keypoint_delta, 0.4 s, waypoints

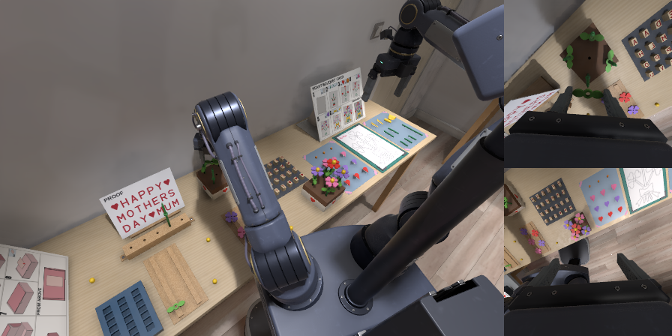R 418 402 710, 0 100 0, 95 0 30, 110. L -125 720 712, 0 100 0, 99 0 -10, 58. Base. Camera 924, 3 73 69, 100 -4 0

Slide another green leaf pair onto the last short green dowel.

R500500501 L499538500495500501504500500 B500500500
